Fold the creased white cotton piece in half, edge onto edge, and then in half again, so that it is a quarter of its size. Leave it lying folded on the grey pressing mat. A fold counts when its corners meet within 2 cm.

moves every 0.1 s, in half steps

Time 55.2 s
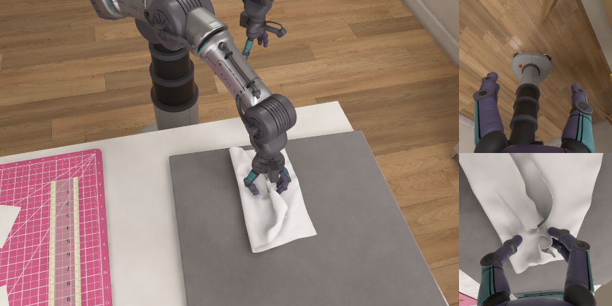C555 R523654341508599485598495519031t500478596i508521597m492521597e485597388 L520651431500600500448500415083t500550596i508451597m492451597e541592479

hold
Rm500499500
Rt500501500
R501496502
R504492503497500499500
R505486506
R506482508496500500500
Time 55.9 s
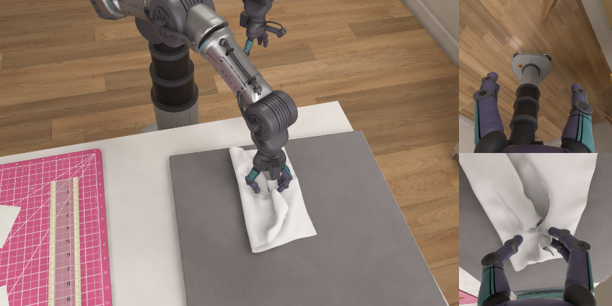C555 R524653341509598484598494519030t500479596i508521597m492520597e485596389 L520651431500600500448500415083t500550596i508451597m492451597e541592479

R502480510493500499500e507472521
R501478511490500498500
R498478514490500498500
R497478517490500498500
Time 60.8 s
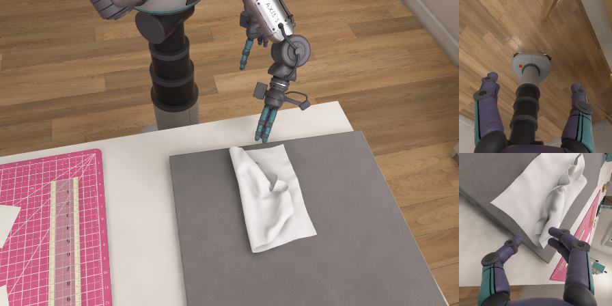C555 R522652370472571435477430433030t500479596i508521597m492520597e498586420 L520651431500600500448500415083t500550596i508451597m492451597e541592479

R498506496495516494500
R498506496497514495500
R497502499498508496500
Re499498494
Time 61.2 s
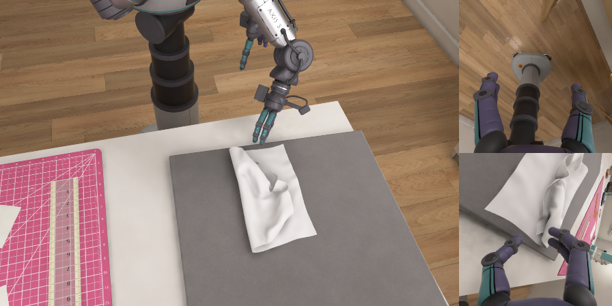C555 R522653370468570437468429437030t500479596i508521597m492520597e498588418 L520651431500600500448500415083t500550596i508451597m492451597e541592479

hold
hold
R495496494505500497500t500498500i500501500m500502500
R490492487511500495500t500495500i500505500m500506500
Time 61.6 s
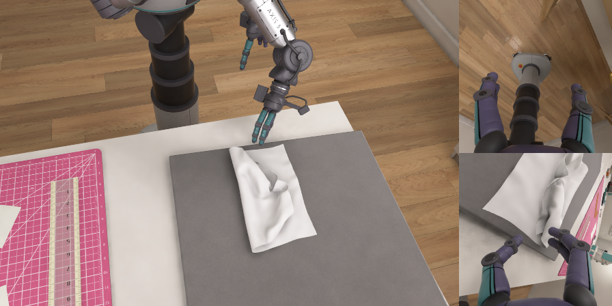C555 R521653369469572438468430436030t500479596i508521597m492520597e497586416 L520651431500600500448500415083t500550596i508451597m492451597e542592479

R488492484515500493500t500491500i500508500m500509500
R485492483516500492500t500489500i500511500m500511500
R484492479519500489500t500489500i500512500m500512500
R484494474521500488500t500490500i500511500m500510500
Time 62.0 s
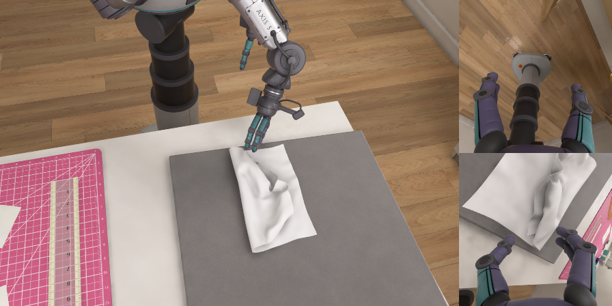C555 R518652365474581447463441428052t500468596i508531597m492531597e492582410 L520651431500600500448500415083t500550596i508451597m492451597e542592479

R482494475520500491500m500507500
R482496475520500491500
R483498477520500491500
R484500479518500492500
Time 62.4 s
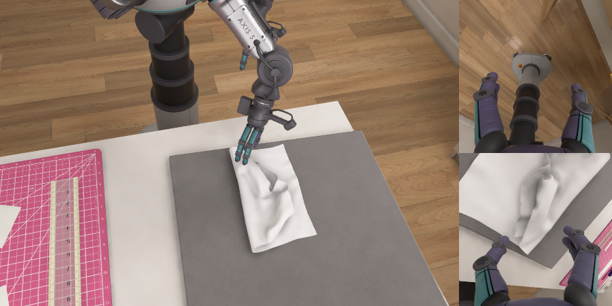C555 R515651360480590461459456420065t500461596i508538597m492538597e485579400 L520651431500600500448500415083t500550596i508451597m492451597e542592479

R487500482514500491500
R489500485510500493500
R494500492507500497500
hold
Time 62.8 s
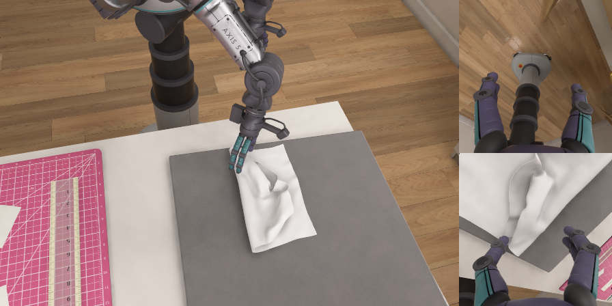C555 R513651357485594469458465416066t500461596i508538597m492538597e481579395 L520651431500600500448500415083t500550596i508451597m492451597e542592479

hold
hold
R496504497
R496508495
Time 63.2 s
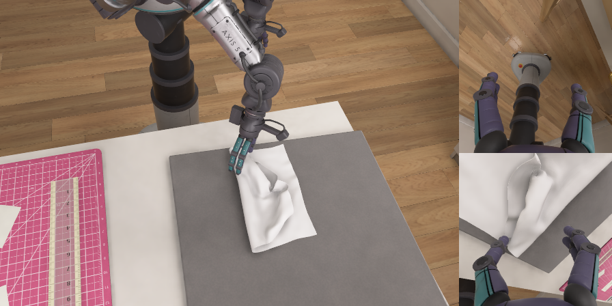C555 R512652356484594469458466416066t500461596i508538597m492538597e481580395 L520651431500600500448500415083t500550596i508451597m492451597e542592479

R496510495
R496512497
R497512499
R497510499
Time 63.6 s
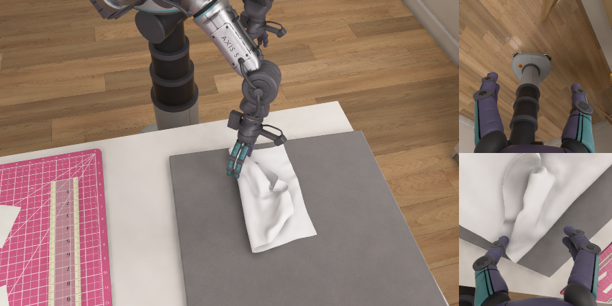C555 R512655356484594469458466416066t500461596i508538597m492538597e481581394 L520651431500600500448500415083t500550596i508451597m492451597e542592479

R498506501
R498502501
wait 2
R500500500
R500502500
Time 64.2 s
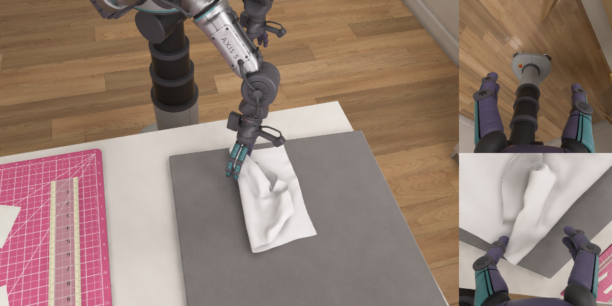C555 R511655356484594469458465416066t500461596i508538597m492538597e482581394 L520651431500600500448500415083t500550596i508451597m492451597e542592479

R503502501
R505500502
R509500505
R511502506
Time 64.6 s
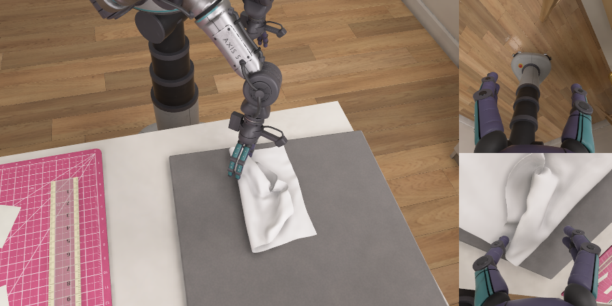C555 R513656356485594469458466416065t500462596i508538597m492538597e482582394 L520651431500600500448500415083t500550596i508451597m492451597e542592479

R511502504
R510500502
R507500501t500498500
hold
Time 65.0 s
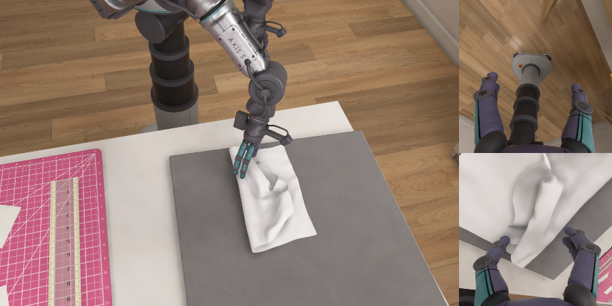C555 R515656357484594469458466416064t500462596i508538597m492538597e484583395 L520651431500600500448500415083t500550596i508451597m492451597e542592479

Rt500497499
hold
Rt500497499
R504500503
R508500503
R513500505t500498500
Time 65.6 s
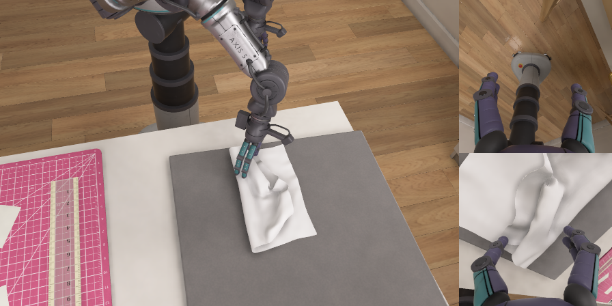C555 R516656357485594469457466416066t500460595i508538597m492538597e484583395 L520651431500600500448500415083t500550596i508451597m492451597e541592479

R514500507
R516498506
R519500507
R519500507
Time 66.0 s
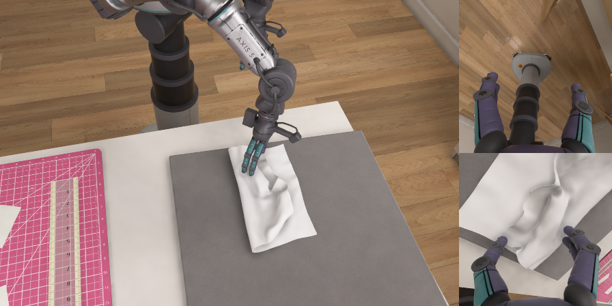C555 R519656358484594469458466416067t500460596i508538597m492538597e486585396 L520651431500600500448500415083t500550596i508451597m492451597e542592479

R517500508t500501501
R519500507
R521500508
R521500508
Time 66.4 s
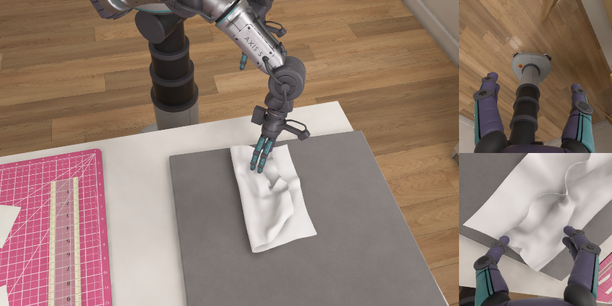C555 R523656360484594469458466416065t500462597i508538597m492538597e489587397 L520651431500600500448500415083t500550596i508451597m492451597e542592479

R521500508
R520502506t500499499
R518502505t500498499
R516500506
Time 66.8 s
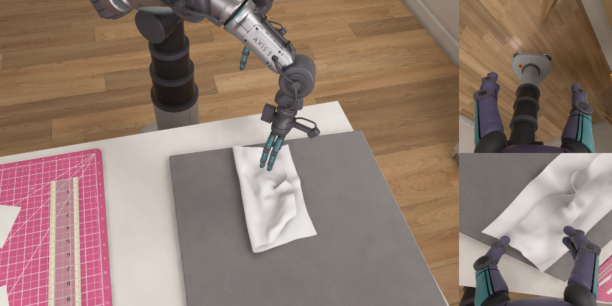C555 R528656361484594469458466416064t500463596i508538597m492538597e491590398 L520651431500600500448500415083t500550596i508451597m492451597e542592479

R514500507
R511500506
R509500505
R505500502
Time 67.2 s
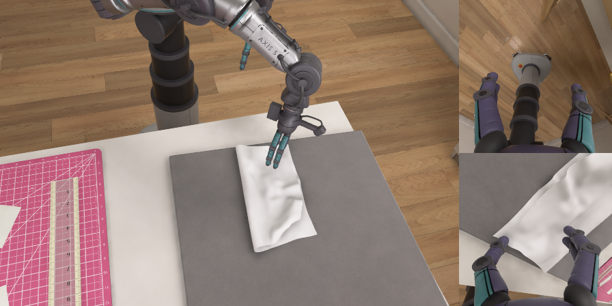C555 R531656363484594469458466416066t500461596i508538597m492538597e492592399 L520651431500600500448500415083t500550596i508451597m492451597e542592479

R503500501
Rt500498500
hold
hold
R503500501
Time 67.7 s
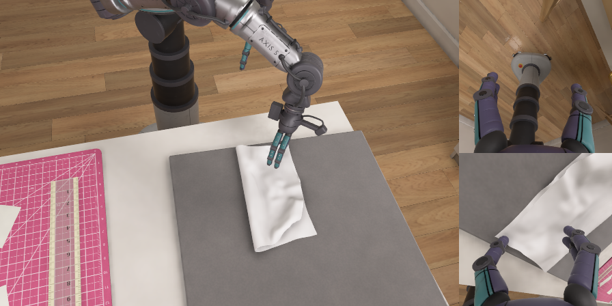C555 R531656363484594469458466416066t500461596i508538597m492538597e493593399 L520651431500600500448500415083t500550596i508451597m492451597e542592479

R505500502
R508500503
R510500502
R510500502
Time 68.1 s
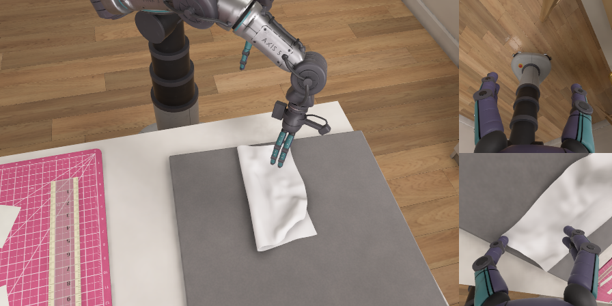C555 R533656363485594469458466416066t500460596i508538597m492538597e494594399 L520651431500600500448500415083t500550596i508451597m492451597e542592479

R507498501
R502494499
R499488498t500501500
R496480497
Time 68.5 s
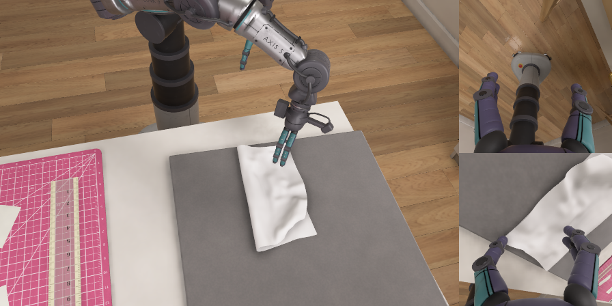C555 R534654363484594469458466416067t500460596i508538597m492538597e494595400 L520651431500600500448500415083t500550596i508451597m492451597e541592479

R494476496
hold
hold
R500498500
hold
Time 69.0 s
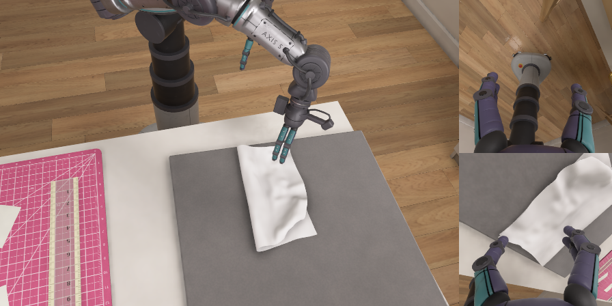C555 R533651363484594469458465416066t500461596i508538597m492538597e493593400 L520651431500600500448500415083t500550596i508451597m492451597e542592479

Rt500502500i500499500m500499500
R496498495501506497500t500505500i500495500m500496500
R491496491504512494500t500508500i500492500m500492500
R488496488506518493500t500510500i500489500m500490500
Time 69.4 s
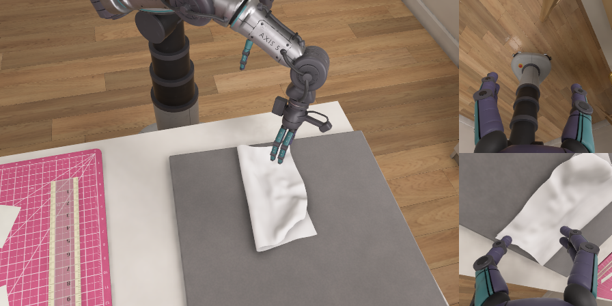C555 R532651361485595472451468419055t500467596i508533597m492533597e492592399 L520651431500600500448500415083t500550596i508451597m492451597e542592479

R484496485507520492500t500508500i500489500m500489500
R483496483507522490500t500506500i500488500m500489500
R482496484507524490500t500505500i500495500m500495500e480496476
R481496482508526489500t500505500i500495500m500495500
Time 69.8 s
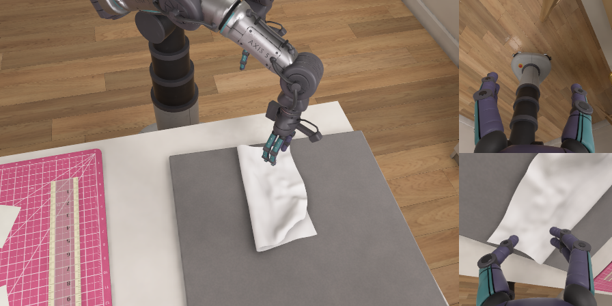C555 R528650358488597480436477427037t500474596i508522597m492523597e489591394 L520651431500600500448500415083t500550596i508451597m492451597e541592479

R480496481510528489500t500504500m500496500
R480498481508528489500t500505500
R480498481507528488500t500510498i500492498m500492498
R480500481509528487500t500501500i500499500m500499500
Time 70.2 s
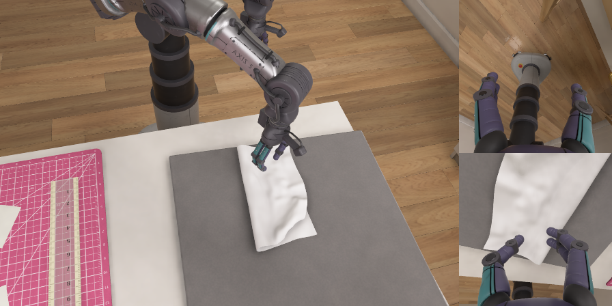C555 R524650353494599489420488442023t500482595i508517596m492517596e484591390 L520651431500600500448500415083t500550596i508451597m492451597e542592479

R478500481510528489500t500499500m500501500
R480502481508528489500t500497501
R481504482507528488500
R482504484507526488500
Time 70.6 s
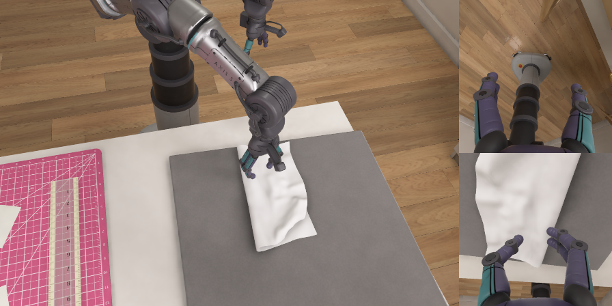C555 R520651349501600496408499460028t500479596i508519597m492519597e480591386 L520651431500600500448500415083t500550596i508451597m492451597e541592479

R482504486508524489500
R483504488507524492500
R486504489506522493500
R487504491506518493500
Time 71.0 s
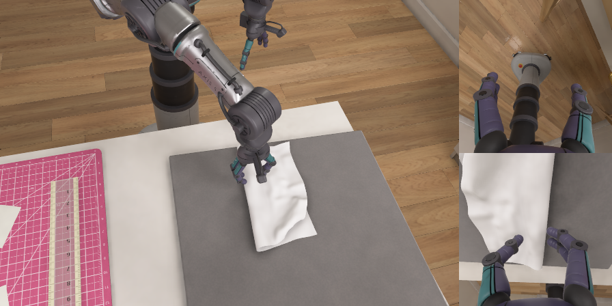C555 R517652347507600501403507477028t500479596i508519597m492519597e476591383 L520651431500600500448500415083t500550596i508451597m492451597e541592479

R489504492506514493500
R494502496503508496500
hold
hold
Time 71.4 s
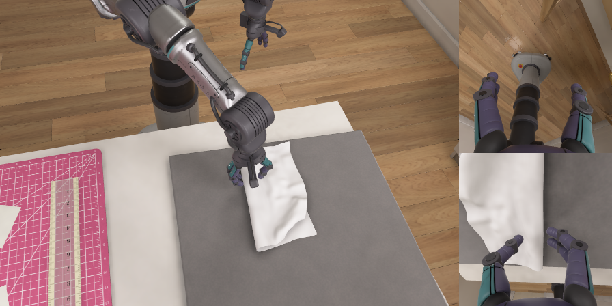C555 R516652346509600502402510482028t500479596i508519597m492519597e474591382 L520651431500600500448500415083t500550596i508451597m492451597e541592479

R500504500
R500510500
R500514500
R499516503
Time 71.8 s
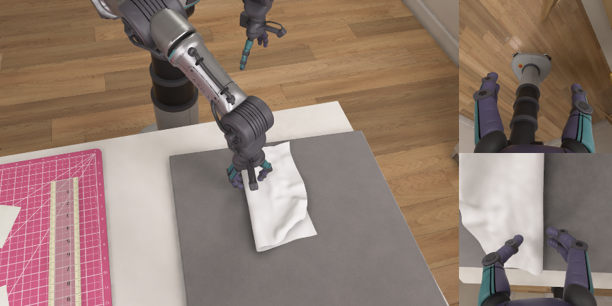C555 R516655346509600502402510482028t500479596i508519597m492519597e474592382 L520651431500600500448500415083t500550596i508451597m492451597e541592479

R499518503
R500518500
R500514500
R500510500
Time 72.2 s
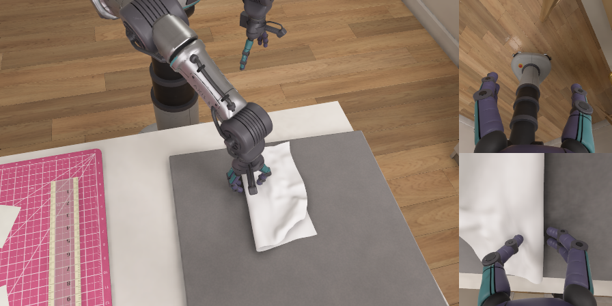C555 R516658346509600502402510482028t500479596i508519597m492519597e475594381 L520651431500600500448500415083t500550596i508451597m492451597e541592479

hold
hold
R498500501t500502500i500498500m500498500
Rt500505500i500495500m500495500
R497500499t500506500i500495500
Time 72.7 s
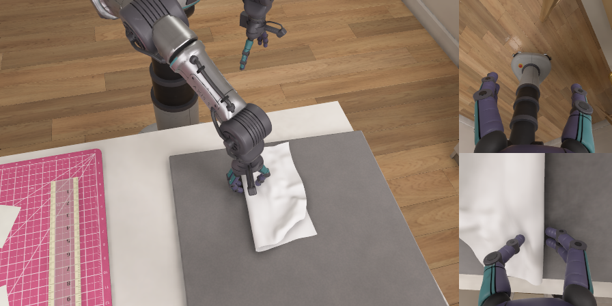C555 R515659346509600502402510482023t500482596i508516597m492516597e475594381 L520651431500600500448500415083t500550596i508451597m492451597e541592479

R497500499t500506500i500495500m500495500
R496500500t500506500i500495500m500495500
R496498500t500506500i500495500m500495500
R497498499t500506500i500495500m500495500
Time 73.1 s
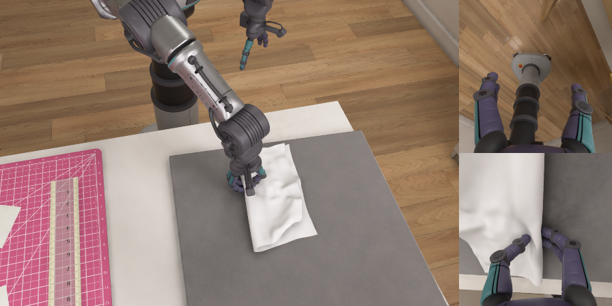C555 R514658346509600502402510482010t500489596i508511597m492511597e474594381 L520651431500600500448500415083t500550596i508451597m492451597e541592479

Rt500506500i500495500m500495500
R498500501t500506500i500495500m500495500
Rt500506500i500495500m500495500
Rt500506500i500495500m500495500
